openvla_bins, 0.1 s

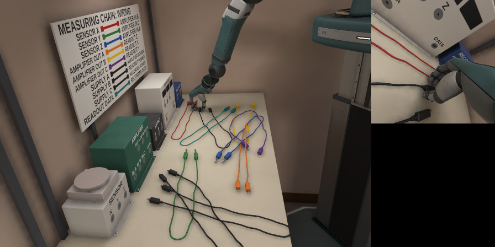R 67 -76 1395, 16 83 54, -86 -16 49, 24, tips 15 27 125, 24 66 126, 7 66 126. Base. Camera 567, -9 -89 -44

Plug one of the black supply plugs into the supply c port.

128 128 128 128 128 128 38 128 130 128 128 126 128 128 126 128 128 128 128
